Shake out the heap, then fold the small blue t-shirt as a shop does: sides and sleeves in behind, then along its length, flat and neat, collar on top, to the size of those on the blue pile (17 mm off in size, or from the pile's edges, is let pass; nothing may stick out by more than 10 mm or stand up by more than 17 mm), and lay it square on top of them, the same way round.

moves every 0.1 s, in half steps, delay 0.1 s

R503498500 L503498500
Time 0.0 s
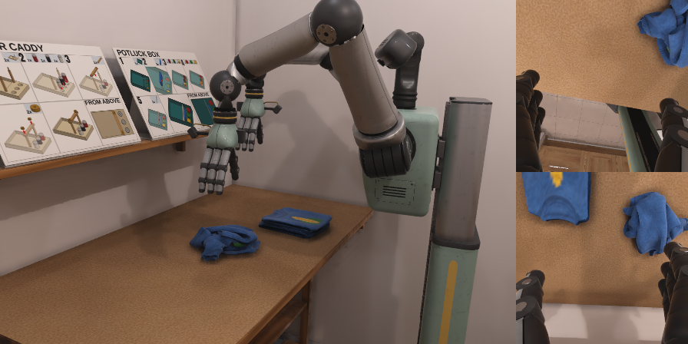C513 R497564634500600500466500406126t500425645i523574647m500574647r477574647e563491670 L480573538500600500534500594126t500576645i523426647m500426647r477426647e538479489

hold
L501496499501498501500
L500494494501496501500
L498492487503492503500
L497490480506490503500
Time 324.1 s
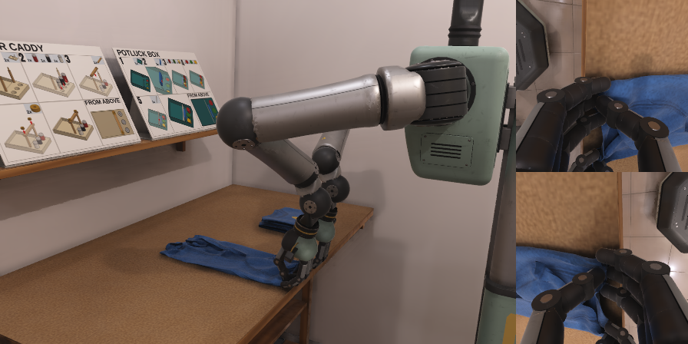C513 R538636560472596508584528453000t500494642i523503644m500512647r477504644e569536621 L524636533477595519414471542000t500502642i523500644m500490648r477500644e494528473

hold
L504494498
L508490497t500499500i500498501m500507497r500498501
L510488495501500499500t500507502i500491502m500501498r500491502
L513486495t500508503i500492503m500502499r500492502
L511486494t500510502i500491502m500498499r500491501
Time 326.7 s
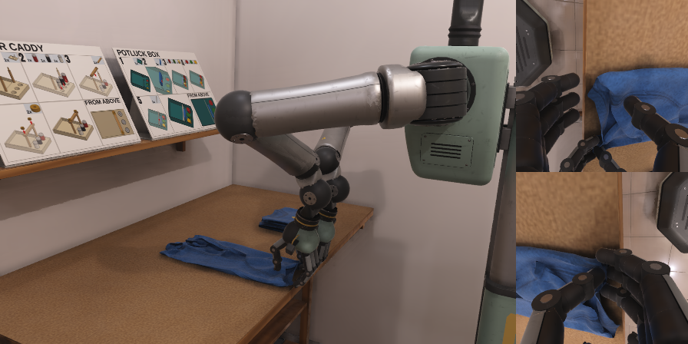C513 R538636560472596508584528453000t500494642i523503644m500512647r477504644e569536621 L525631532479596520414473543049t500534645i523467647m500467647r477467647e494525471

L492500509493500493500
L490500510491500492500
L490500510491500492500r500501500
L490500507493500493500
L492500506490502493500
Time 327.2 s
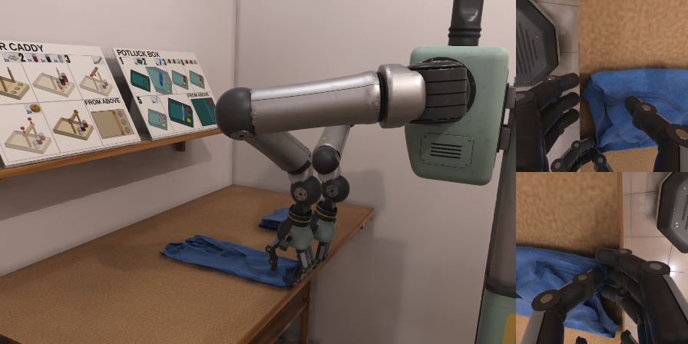C513 R538636560472596508584528453000t500494642i523503644m500512647r477504644e569536621 L522631534486598514412481544049t500534645i523467647m500467647r477467647e494523473

L495500506490502493500
L499500504493500493500
L501502501494500495500
L501508499496500496500
L501512499
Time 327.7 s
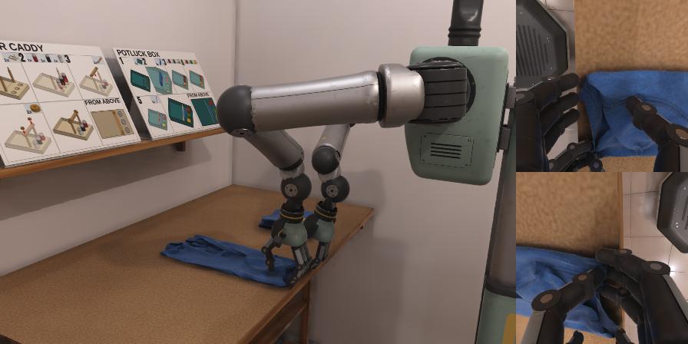C513 R538636560472596508584528453000t500494642i523503644m500512647r477504644e569536621 L521632535492599507412489546049t500534645i523467647m500467647r477467647e494523476

L503516500497500500500
L503516500497500500500
L503512500497500500500
L501508499499500499500
hold
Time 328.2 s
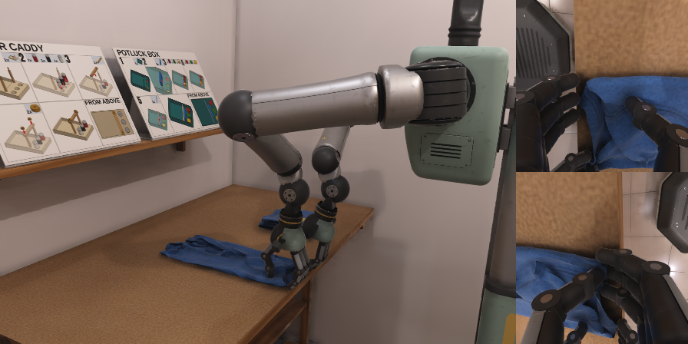C513 R538636560472596508584528453000t500494642i523503644m500512647r477504644e569536621 L521636535493600504412492546049t500534645i523467647m500467647r477468647e495525478

L501500499
hold
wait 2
L503502500
hold
L501504499
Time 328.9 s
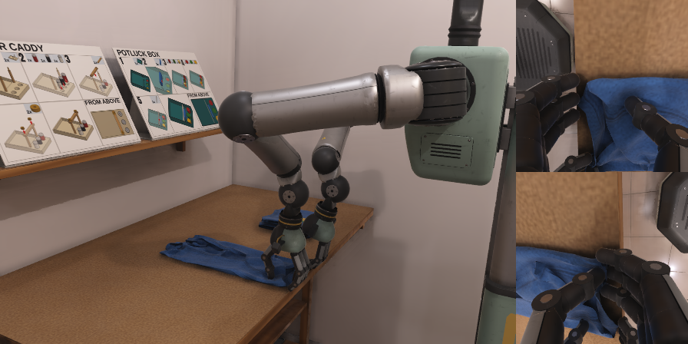C513 R538636560472596508584528453000t500494642i523503644m500512647r477504644e569536621 L521637535494600504412493546049t500534645i523467647m500467647r477468647e495526478

L500504500t500499500
L499504501t500496500i500502500m500502500r500502500
L499506501t500492499i500504500m500504500r500504500
L496504502t500488497i500507499m500507499r500507499
L494504503500500503500t500487497i500508499m500508499r500508499
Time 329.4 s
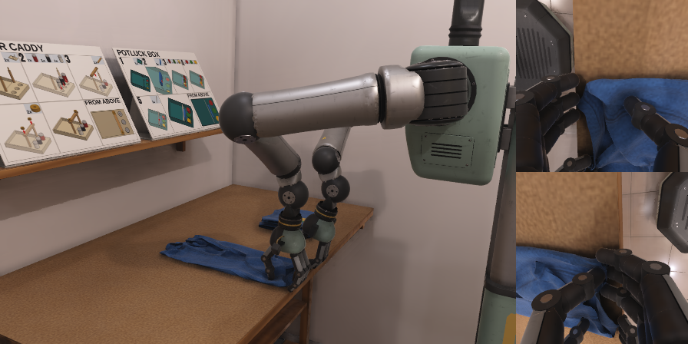C513 R538636560472596508584528453000t500494642i523503644m500512647r477504644e569536621 L521637535494600503412493546048t500533645i523467646m500467647r477468647e495526479

Lt500489498i500509499m500509499r500508499
L492504503502500504500t500492499i500509499m500509499r500509499
L489502506t500494499i500510499m500510499r500509499
L488502507503500506500t500495499i500511499m500510499r500510499
L486502506m500511498r500511498
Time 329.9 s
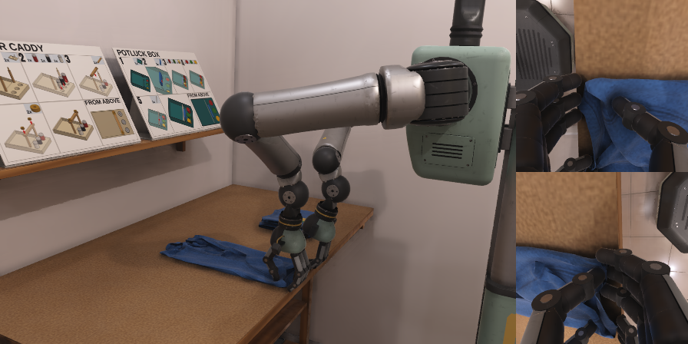C513 R538636560472596508584528453000t500494642i523503644m500512647r477504644e569536621 L521637535494600503412493547032t500519642i523469647m500470647r477470647e495526479

L485502508t500497499i500512498m500512498
L483502509504498507500r500512498
L480500509
Lt500498500
L479502511504500507500i500513498
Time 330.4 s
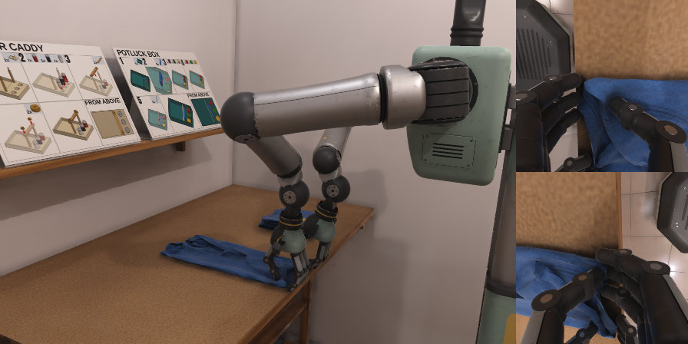C513 R538636560472596508584528453000t500494642i523503644m500512647r477504644e569536621 L521637535493600503412492547030t500517641i523469647m500469647r477469647e495526479

L478502512
L476500513
L475500512505498510500m500514497
L474500514
L474500514
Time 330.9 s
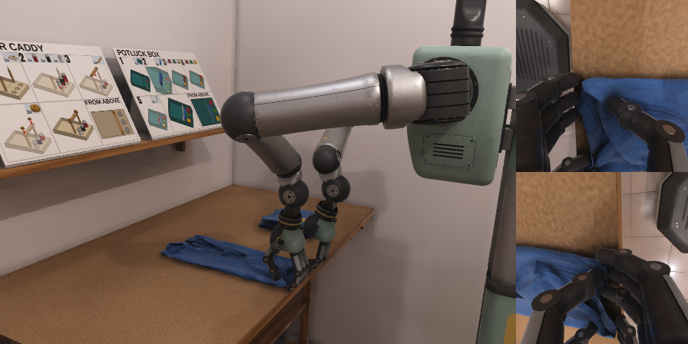C513 R538636560472596508584529453000t500494642i523503644m500512647r477504644e569536621 L520637536492600504412492547031t500515642i523466648m500467648r477467648e495526479

L472500515506500508500
L472500515
L469500515
L469500515
L468498517506498511500
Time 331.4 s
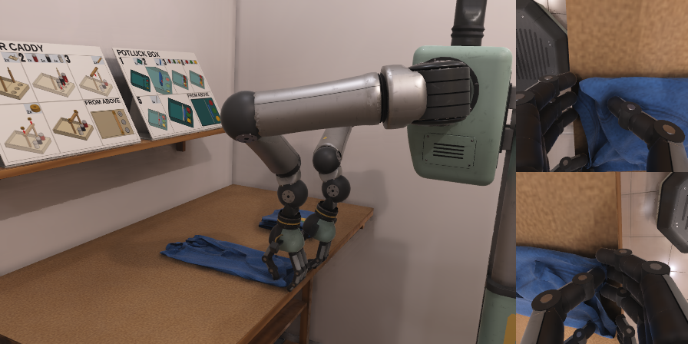C513 R538636560472596508584529453000t500494642i523503644m500512647r477504644e569536621 L520637536493600504412492547033t500515642i523463648m500464648r477464648e495526479

L467498518
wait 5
L469498515
hold
hold
hold
hold
L475498512506498508500
L480498509
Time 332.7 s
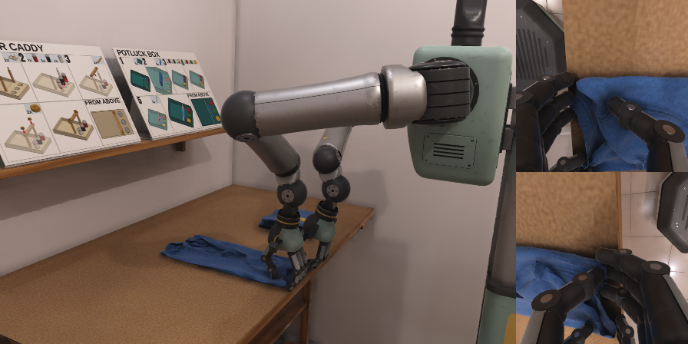C513 R538636560472596508584529453000t500494642i523503644m500512647r477504644e569536621 L519636536492600504412491547036t500515642i523461648m500461648r477461648e495526479

L485498508504498507500
L487496505
L487496505t500501500m500518497r500518497
L487496505t500503501i500516497m500516497r500516497
L486496506t500506502i500514498m500514498r500513498
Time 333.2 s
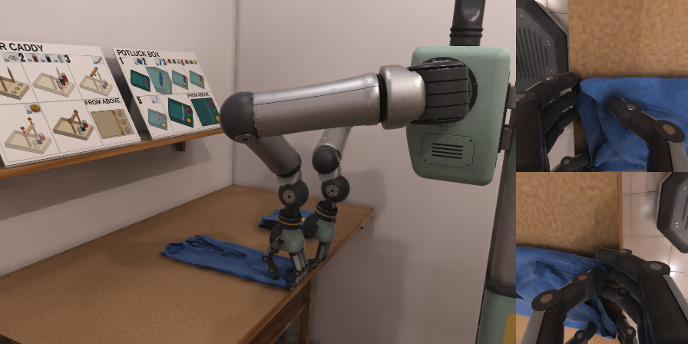C513 R538636560472596508584528453000t500494642i523503644m500512647r477504644e569536621 L520637536492600504412491546032t500515642i523465648m500465648r477465648e495526478

Lt500507502i500512498m500512498r500512498
Lt500506502i500511498m500511498r500511498
Lt500505501
Lt500504501r500510498
Li500510498m500510498
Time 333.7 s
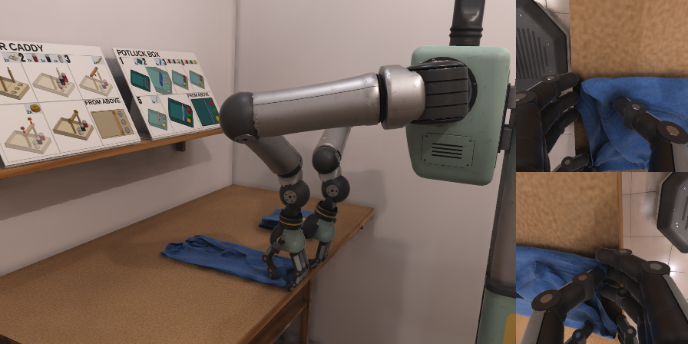C513 R538636560472596508584528453000t500494642i523503644m500512647r477504644e569536621 L520636536491600505412490546038t500522644i523466648m500466648r477466648e495526478

L486496506t500501500i500511498m500511498r500511498
L492496503t500498500i500512498m500512498r500512498
L497496500t500496499i500513498m500513498r500513498
L501496499
L503496497500500500500t500499500r500510498
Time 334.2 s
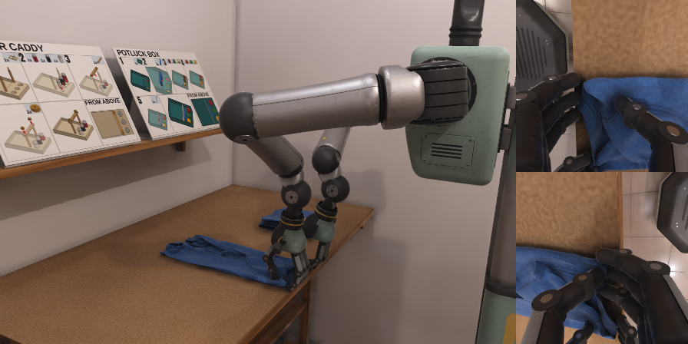C513 R538636560472596508584528453000t500494642i523503644m500512647r477504644e569536621 L521637535491599505412489546036t500522644i523468648m500468648r477468648e495526478

Lt500501500i500508498m500508498
L497494500
L496494502t500502501i500506499
Lt500502501i500505499m500505499r500505499
hold
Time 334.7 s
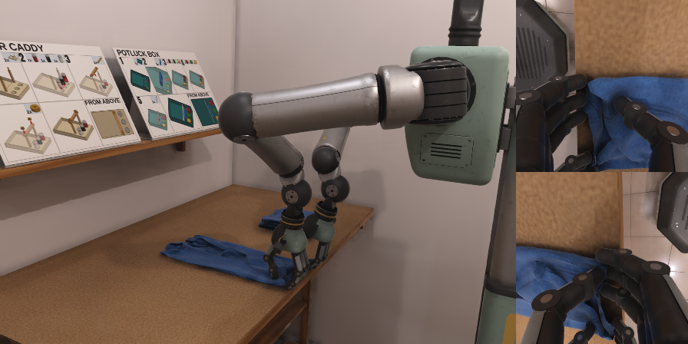C513 R538636560472596508584528453000t500494642i523503644m500512647r477504644e569536621 L521636535491599505412489546029t500522644i523475646m500475646r477476647e495526478

Lt500505500i500497500m500497500r500496500
Lt500505500r500496500
hold
hold
hold
hold
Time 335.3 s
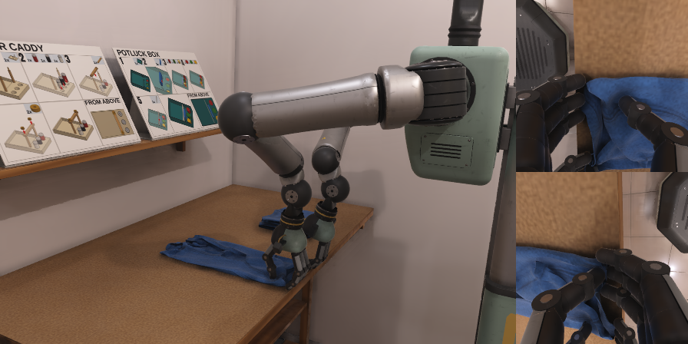C513 R538636560472596508584528453000t500494642i523503644m500512647r477504644e569536621 L521636535491599505412489546037t500528645i523473646m500473646r477473646e495526478

L500498500t500501500i500499500m500499500r500499500
L500498503499500499500t500502500i500498500m500498500r500498500
L500500503i500498500
L499500501499500499500t500502500i500498500m500498500
Lt500502500i500498500m500498500r500499500
L499500501499500499500t500502500i500498500m500498500r500498500
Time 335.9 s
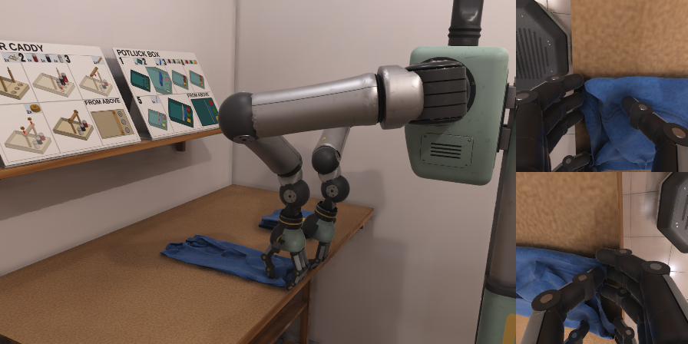C513 R538636560472596508584528453000t500494642i523503644m500512647r477504644e569536621 L520636536492600504412491546041t500530645i523471647m500471646r477471646e495526478

Lt500502500i500498500m500498500
L500500500499500499500
hold
hold
hold
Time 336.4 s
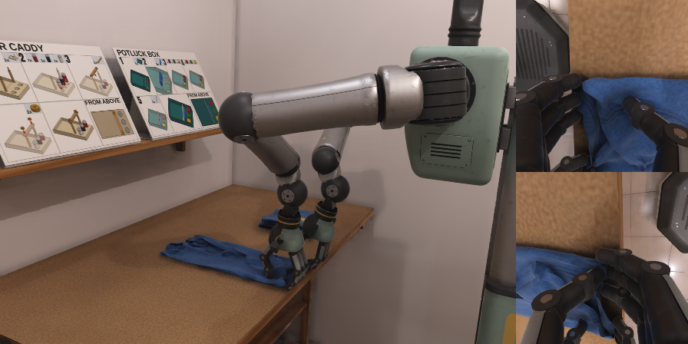C513 R538636560472596508584528453000t500494642i523503644m500512647r477504644e569536621 L520637536493600503412492546045t500532645i523469647m500469646r477470646e495526479

hold
L503500500
L501502501
hold
L501502499
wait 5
Lr500499501
Lm500499501
hold
hold
Lm500501500r500501500
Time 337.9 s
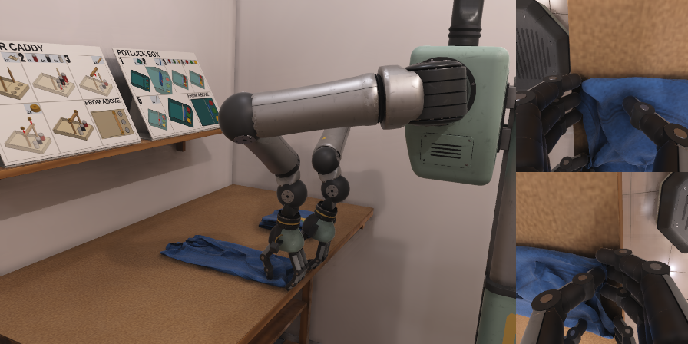C513 R538636560472596508584528453000t500494642i523503644m500512647r477504644e569536621 L520637536493600503412493546045t500532645i523469646m500469647r477469647e495526479

L500502500t500495499i500503499m500503499r500503499
L499502501501500501500t500489498i500505499m500506499r500506499
L496502502t500487497i500507499m500507499r500507499
L497502500t500489497i500506499m500507499r500507499
L497500500500500503500t500491498i500506499m500507499r500506499
L496500502t500493499i500506500m500507500r500505500
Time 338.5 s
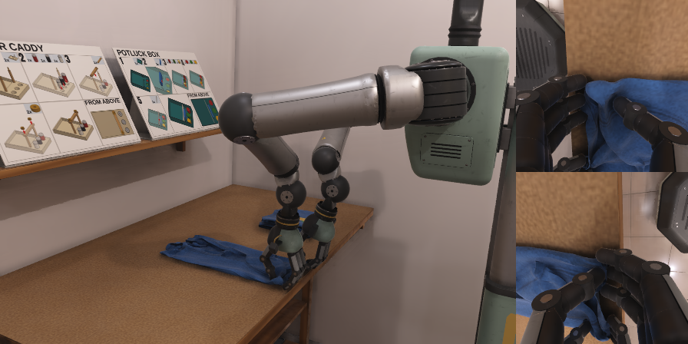C513 R538636560472596508584528453000t500494642i523503644m500512647r477504644e569536621 L519637536493600504412492546027t500520642i523476645m500475645r477477645e495526478

L497502503501500501500i500505500m500505500r500505500
L499502501t500495500i500505500m500505500r500505500
L499502501501500501500i500504500
L496502502t500495499i500505499m500505499r500504499
L496502502501500501500i500504500r500504500
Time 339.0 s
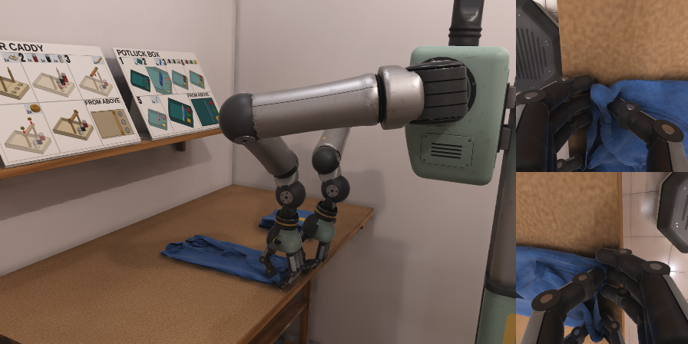C513 R538636560472596508584528453000t500494642i523503644m500512647r477504644e569536621 L518637537492600504412491546015t500514642i523482645m500482645r477483645e495527478

L496502502t500495499i500505500m500505500
L499500501501500501500m500504500r500503500
L497502503502500504500i500504500m500504500r500503500
L496502504t500496499i500504499m500504499r500504499
L494502503t500496499i500504499m500504499
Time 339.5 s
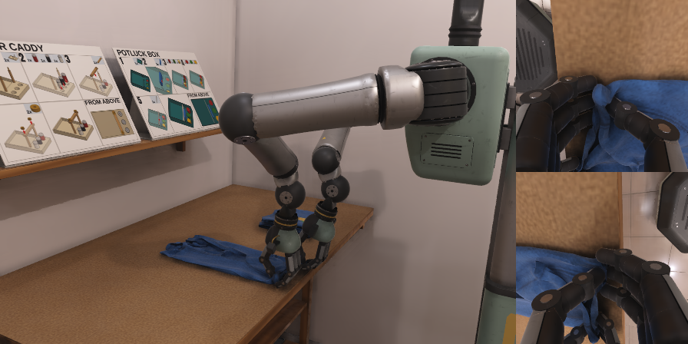C513 R538636560472596508584528453000t500494642i523503644m500512647r477504644e569536621 L517637537490599505412489546006t500510641i523486645m500486645r477488645e495527479

L494500503t500496499i500504499
L496500502501500501500t500496499i500503500m500504500r500502500
L496502502m500505500
L496502502501500501500t500496499i500502500r500502500
L493502504t500496499i500503499m500506499r500503499
